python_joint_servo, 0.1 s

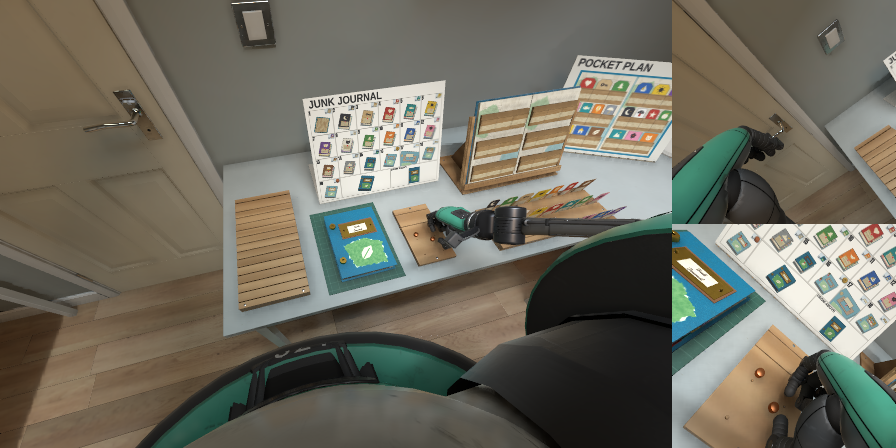R joints -28 89 -18 114 15 -22 71, 348 -378 6, 0 0 -100, 100 10 0, 12, tips 18 28 106, 18 66 108, 6 44 74, -10 40 66, -21 39 60. L joints 104 70 -57 116 86 -102 43, 407 274 507, 0 0 -100, -100 0 0, 96, tips 15 12 123, 21 -106 124, 4 -106 125, -13 -107 122, -28 -104 102. Torso joints 358. Base. Head -14 54. Camera 83 -18 578, 54 -14 -83, -25 -97 1
right.servo_j([-0.483, 1.559, -0.323, 1.998, 0.262, -0.387, 1.243])
right.gripper.move(0.012)
right.move_thumb(0.018, 0.028, 0.106)
right.move_index(0.018, 0.066, 0.108)
right.move_middle(0.006, 0.044, 0.074)
right.move_ring(-0.010, 0.040, 0.066)
right.move_little(-0.021, 0.039, 0.060)
left.servo_j([1.809, 1.218, -1.002, 2.018, 1.504, -1.775, 0.750])
left.gripper.move(0.096)
left.move_thumb(0.015, 0.012, 0.123)
left.move_index(0.021, -0.106, 0.124)
left.move_middle(0.004, -0.106, 0.125)
left.move_ring(-0.013, -0.107, 0.122)
left.move_little(-0.028, -0.104, 0.102)
torso.move(0.358)
base.move(0.000, 0.000, 0.000)
head.move(-0.249, 0.947)

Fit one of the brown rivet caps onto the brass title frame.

right.servo_j([-0.484, 1.442, -0.278, 1.956, 0.371, -0.406, 1.032])
right.move_thumb(0.018, 0.027, 0.106)
right.move_index(0.017, 0.066, 0.108)
right.move_middle(0.006, 0.044, 0.075)
right.move_ring(-0.010, 0.040, 0.067)
left.servo_j([1.807, 1.220, -1.003, 2.020, 1.504, -1.773, 0.751])
torso.move(0.359)
